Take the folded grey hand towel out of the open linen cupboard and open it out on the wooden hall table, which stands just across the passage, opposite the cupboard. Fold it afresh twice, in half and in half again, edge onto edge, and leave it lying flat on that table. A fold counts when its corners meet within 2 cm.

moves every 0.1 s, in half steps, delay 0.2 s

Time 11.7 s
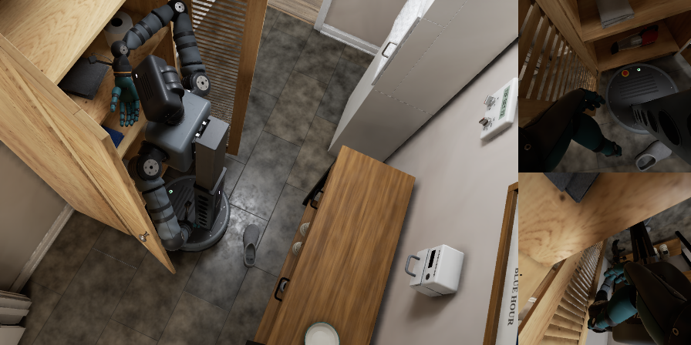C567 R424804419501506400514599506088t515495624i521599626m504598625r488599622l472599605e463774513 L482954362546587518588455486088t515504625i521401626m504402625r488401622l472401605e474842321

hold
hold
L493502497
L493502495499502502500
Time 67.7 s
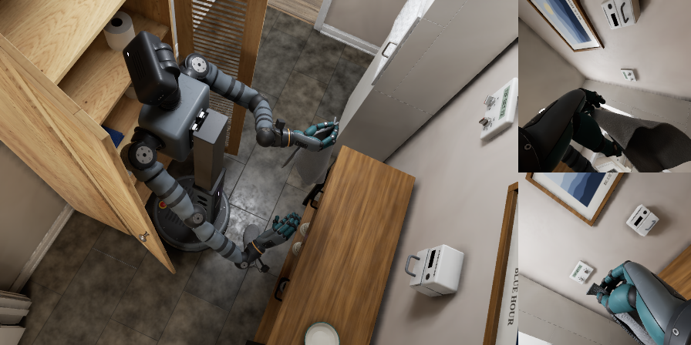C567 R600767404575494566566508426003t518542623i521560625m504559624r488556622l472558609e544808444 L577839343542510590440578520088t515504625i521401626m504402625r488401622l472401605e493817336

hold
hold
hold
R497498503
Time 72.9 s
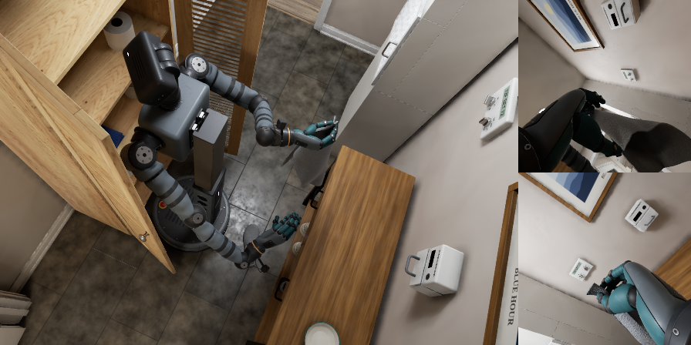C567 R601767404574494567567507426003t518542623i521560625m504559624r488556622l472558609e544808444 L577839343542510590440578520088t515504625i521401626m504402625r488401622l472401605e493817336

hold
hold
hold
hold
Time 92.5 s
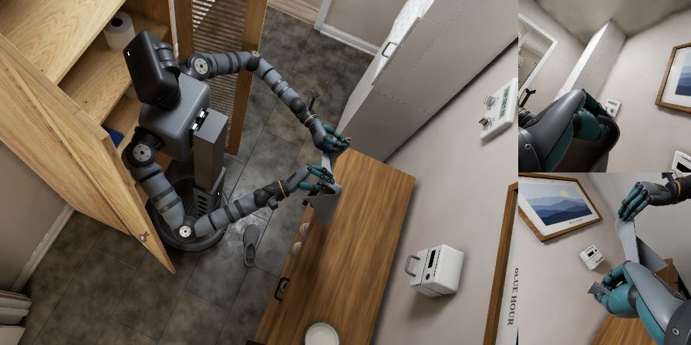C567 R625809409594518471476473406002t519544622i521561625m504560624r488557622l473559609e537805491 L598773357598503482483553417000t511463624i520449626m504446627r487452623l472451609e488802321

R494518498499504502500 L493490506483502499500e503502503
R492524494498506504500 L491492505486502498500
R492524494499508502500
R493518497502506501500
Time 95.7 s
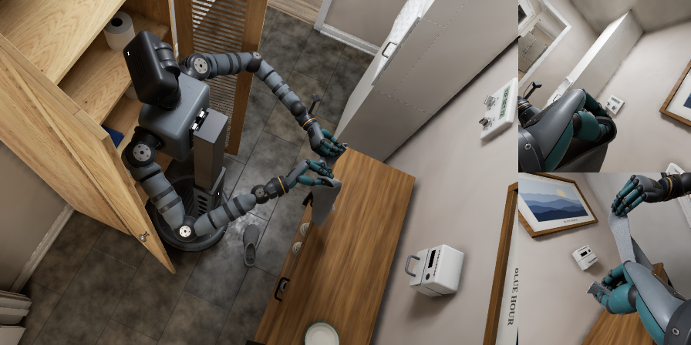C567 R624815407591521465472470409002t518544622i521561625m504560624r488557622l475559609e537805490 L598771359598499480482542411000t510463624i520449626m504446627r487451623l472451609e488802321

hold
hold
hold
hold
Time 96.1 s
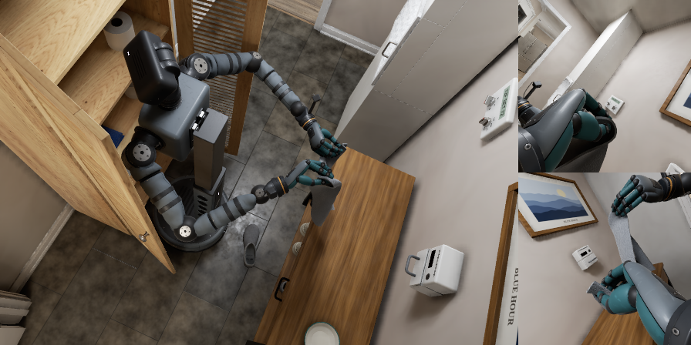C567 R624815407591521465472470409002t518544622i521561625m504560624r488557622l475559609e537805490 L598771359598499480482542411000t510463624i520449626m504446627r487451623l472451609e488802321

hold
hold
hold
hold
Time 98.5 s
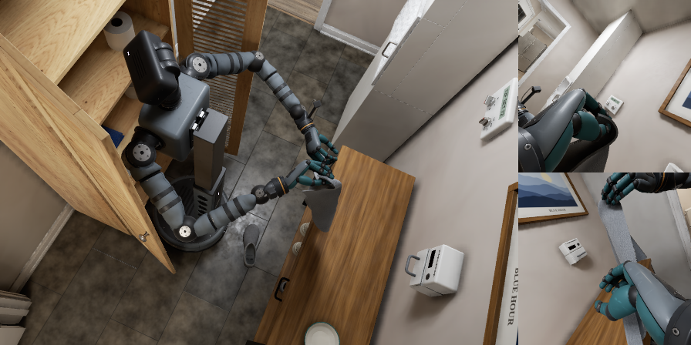C567 R621824404587530461468476408028t515524624i521566625m504567625r488567621l472571609e540801488 L598771359598499479482542411000t510463624i520449626m504446627r487452622l472451609e488801321

R493508495502502501500t500494500i500508500m500507500r500507500l500506500
R494508498t500498500i500502500m500501500r500501500l500501500
R494504498502502501500t500493500i500506500m500507500r500507500l500506500
R494502498t500490500i500510500m500510500r500510500l500508500
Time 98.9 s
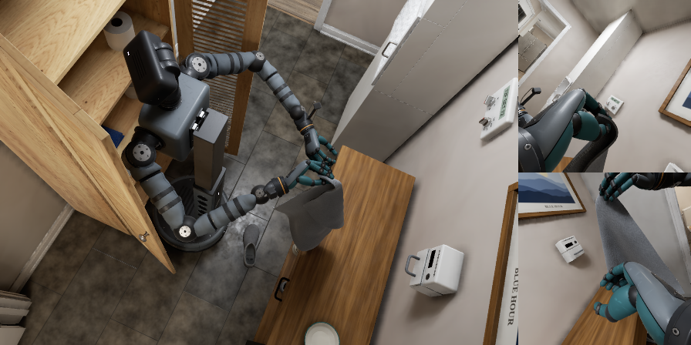C567 R621826403586532461467477409036t515521624i521573625m504572625r488573622l472575609e540801488 L598771359598499479482542411000t510463624i520449626m504446627r487452622l472451609e488801321

Rt500488500i500512500m500512500r500512500l500512500
hold
hold
Ri500501500
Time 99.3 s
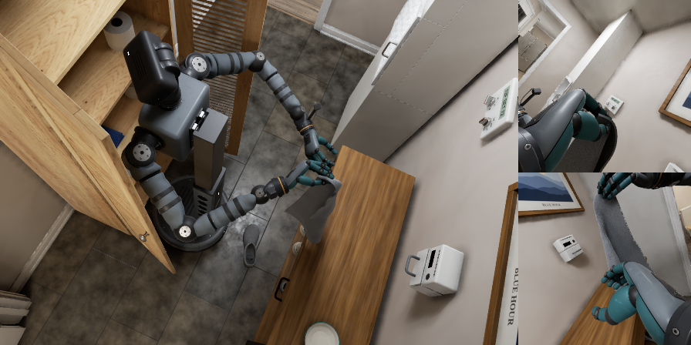C567 R620826403586533460466477409060t515510625i521585626m504584625r488585622l472587609e540801488 L598771359598499479482542411000t510463624i520449626m504446627r487452622l472451609e488801321

hold
hold
R498500499499500502500
R497502501495500507500
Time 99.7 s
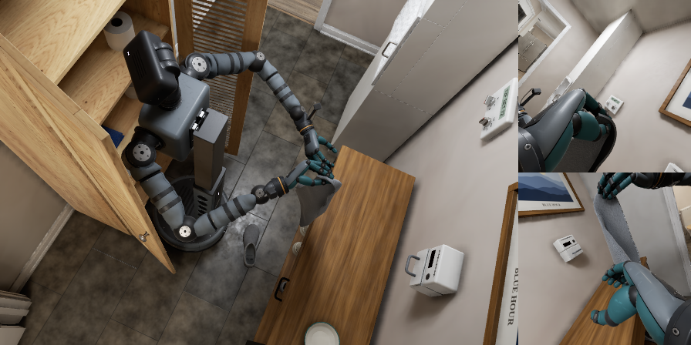C567 R620826403586533460466477409063t515508624i521586625m504585625r488586622l472588609e540801488 L598771359598499480482542411000t510463624i520449626m504446627r487452622l472451609e488801321

R499506502491498511500
R500512504489498517500
R502514505484498523500
R502516505479498530500e500514489
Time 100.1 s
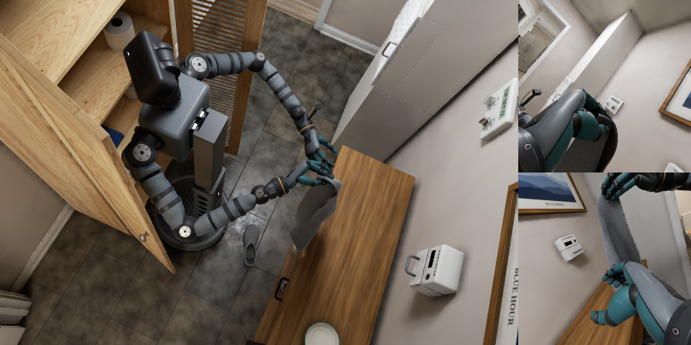C567 R621828403583538459469469410063t515508624i521586625m504585625r488586622l472588609e541801487 L598771359598499479482542411000t510463624i520449626m504446627r487452622l472451609e488801321

R503520508474498535500e498518488
R502526512472498540500e501516487
R500526511470496546500e500516489
R496530509468498550500e499518487
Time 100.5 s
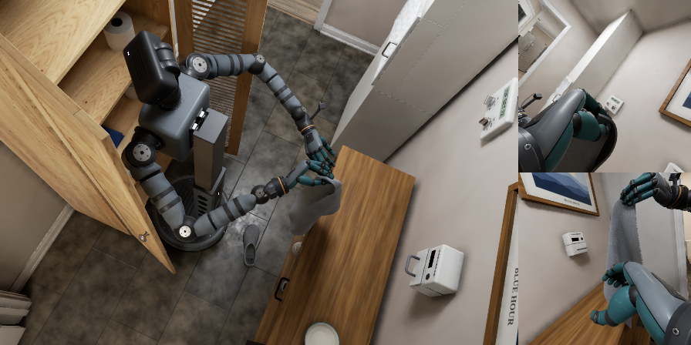C567 R622833405572550452482446418063t515508624i521586625m504585625r488586622l472588609e540804486 L598771359598499480482542411000t510463624i520449626m504446627r487452622l472451609e488801321

R495532511465498552500e500518485
R493536512464498554500e497518486
R488536512463500558500e497520486
R486536513464500561500e497520486
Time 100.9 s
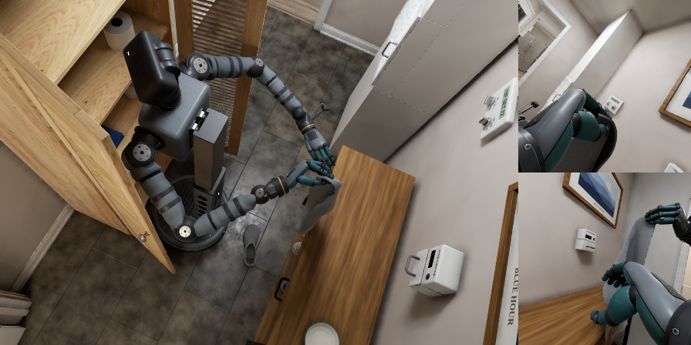C567 R620841407550561438510425434063t515508624i521586625m504585625r488586622l472588609e539808484 L598771359598499479482542411000t510463624i520449626m504446627r487452622l472451609e488801321

R481536514464500561500e495520487
R479536513464500561500e495520485
R477534514465502561500e495520485
R475530513466502560500e495518485
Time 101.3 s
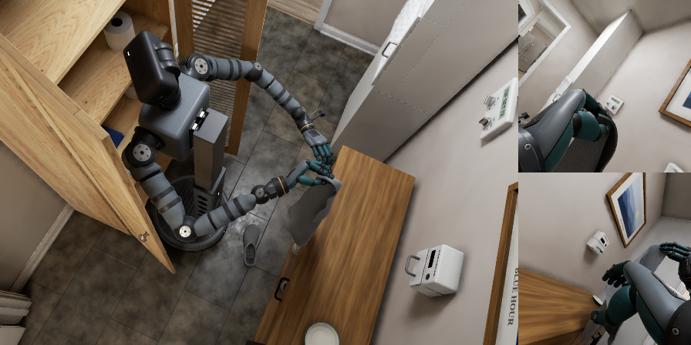C567 R617849409525559423542422453063t515508624i521586625m504585625r488586622l472588609e538812482 L598771359598499479482542411000t510463624i520449626m504446627r487452622l472451609e488801321

R474528515467502558500e495518485
R474526515470502555500e495518487
R473522513472504551500e495516487
R473518513474502546500e497514488
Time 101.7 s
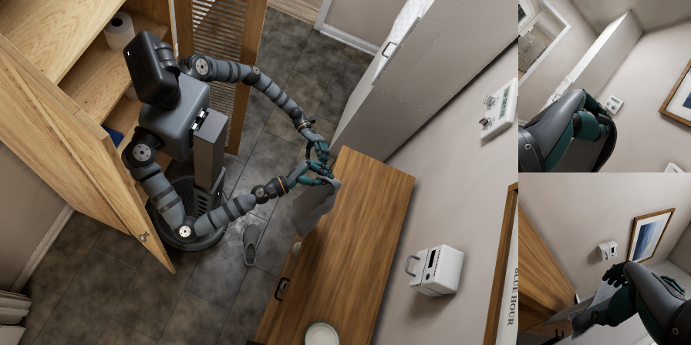C567 R611855412499543410573439471063t515508624i521586625m504585625r488586622l472588609e536816480 L598771359598499479482542411000t510463624i520449626m504446627r487452622l472451609e488801321

R476516511478502541500e496512490
R478514510483502536500e496510490
R481510509486502529500e498510490
R484506508489502521500e499506491
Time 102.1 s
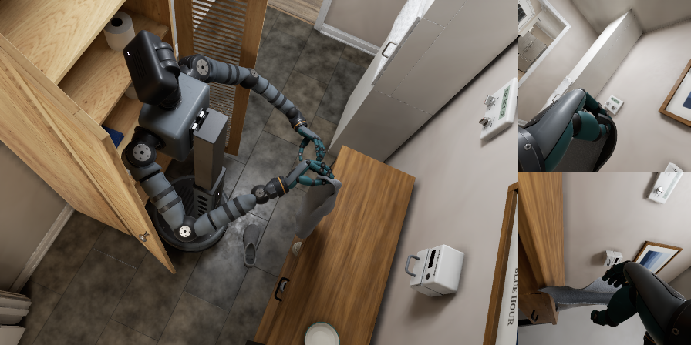C567 R606859415486523404590462478063t515508624i521586625m504585625r488586622l472588609e534819479 L598771359598499479482542411000t510463624i520449626m504446627r487452622l472451609e488801321

R490504504491502516500e500504489
R491500501
R494498500499500502500
hold
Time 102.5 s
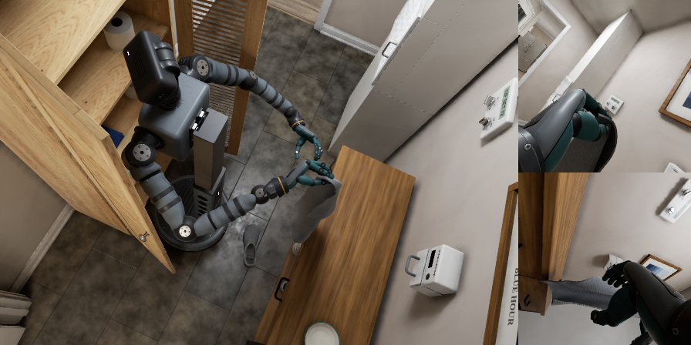C567 R603860416482513402595475479063t515508624i521586625m504585625r488586622l472588609e534820479 L598771359598499480482542411000t510463624i520449626m504446627r487452622l472451609e488802321

hold
R496498498500500500500
hold
R496498498
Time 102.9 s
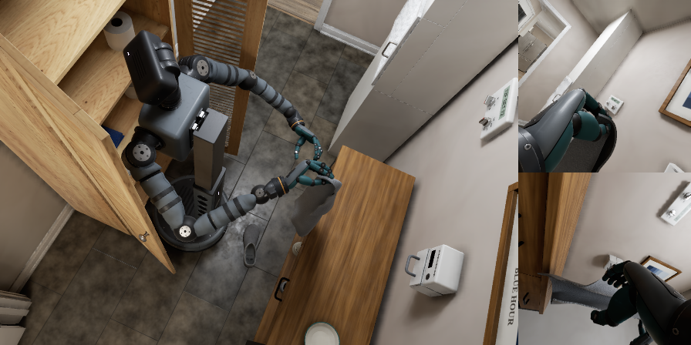C567 R603860416482513402595475479063t515508624i521586625m504585625r488586622l472588609e534820479 L598771359598499480482542411000t510463624i520449626m504446627r487452622l472451609e488801321

hold
hold
hold
hold
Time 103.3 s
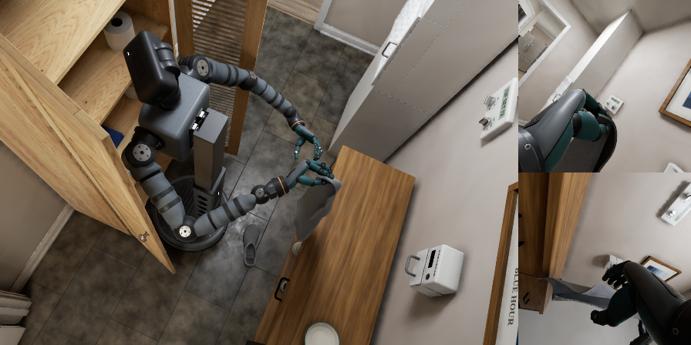C567 R603860416482512402595475479063t515508624i521586625m504585625r488586622l472588609e534820479 L598771359598499479482542411000t510463624i520449626m504446627r487452622l472451609e488801321

hold
hold
hold
hold
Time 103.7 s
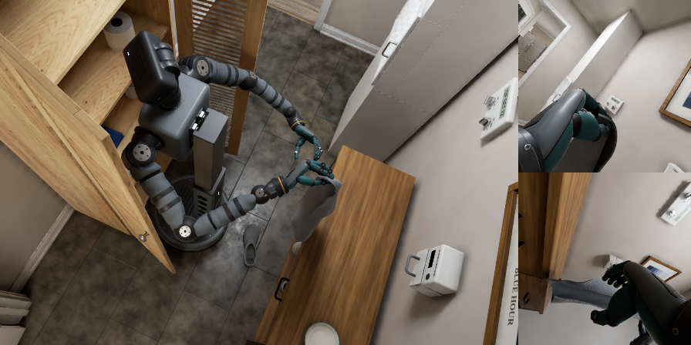C567 R603860416482512402595475479063t515508624i521586625m504585625r488586622l472588609e534820479 L598771359598499479482542411000t510463624i520449626m504446627r487452622l472451609e488801321

hold
hold
hold
hold
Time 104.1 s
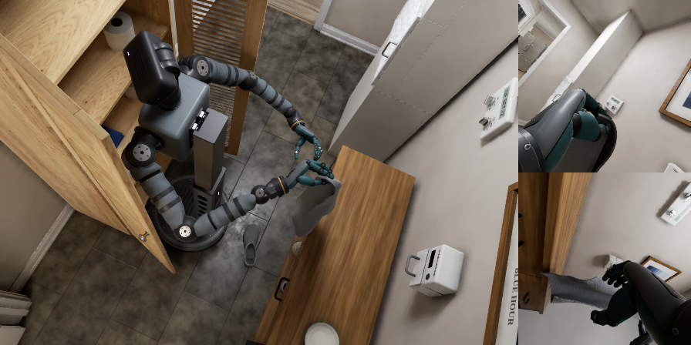C567 R603860416482512402595475479063t515508624i521586625m504585625r488586622l472588609e534820479 L598771359598499479482542411000t510463624i520449626m504446627r487452622l472451609e488801321

hold
hold
hold
hold
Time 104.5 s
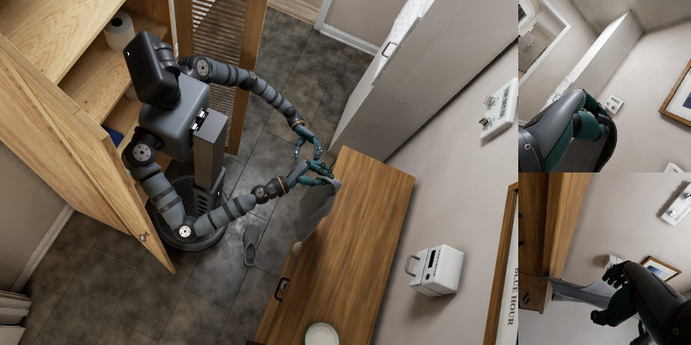C567 R603860416482512402595475479063t515508624i521586625m504585625r488586622l472588609e534820479 L598771359598499479482542411000t510463624i520449626m504446627r487452622l472451609e488801321

hold
hold
hold
hold
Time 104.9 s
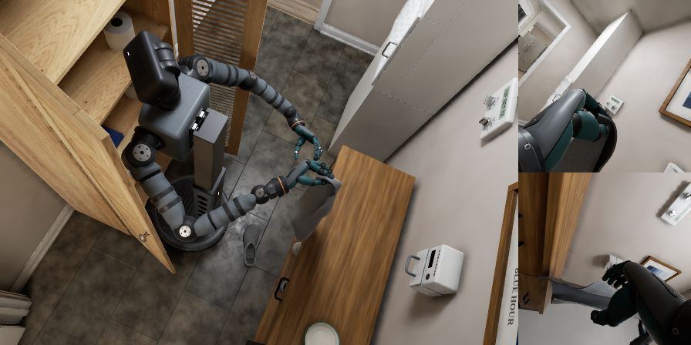C567 R603860416482512402595475479063t515508624i521586625m504585625r488586622l472588609e534820479 L598771359598499479482542411000t510463624i520449626m504446627r487452622l472451609e488801321

hold
hold
hold
hold
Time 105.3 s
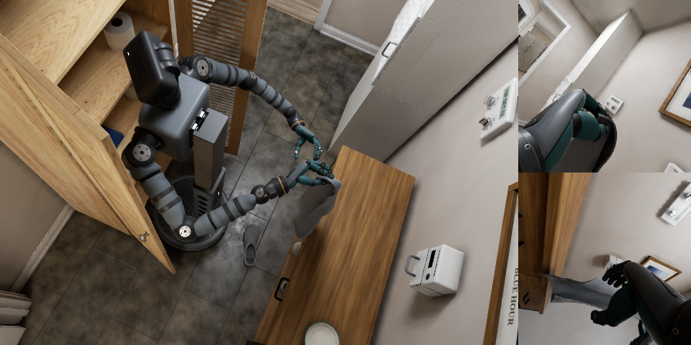C567 R603860416482512402595475479063t515508624i521586625m504585625r488586622l472588609e534820479 L598771359598499479482542411000t510463624i520449626m504446627r487452622l472451609e488801321

hold
hold
hold
hold
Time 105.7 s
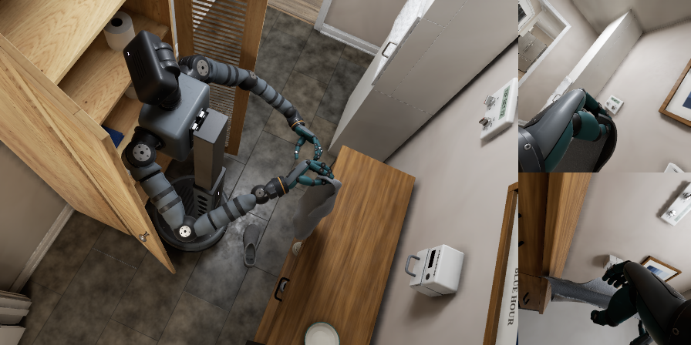C567 R603860416482512402595475479063t515508624i521586625m504585625r488586622l472588609e534820479 L598771359598499479482542411000t510463624i520449626m504446627r487452622l472451609e488801321

hold
hold
hold
hold
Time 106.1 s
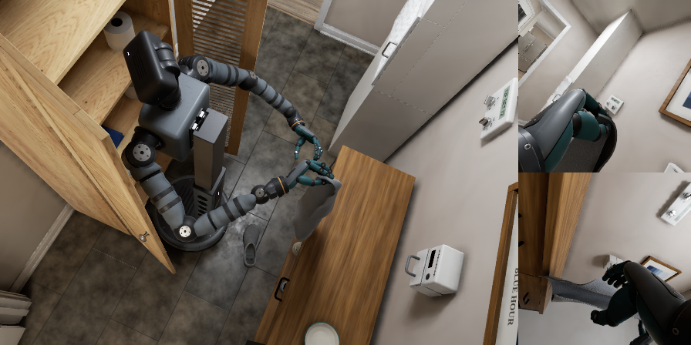C567 R603860416482512402595475479063t515508624i521586625m504585625r488586622l472588609e534820479 L598771359598499479482542411000t510463624i520449626m504446627r487452622l472451609e488801321

hold
hold
hold
hold
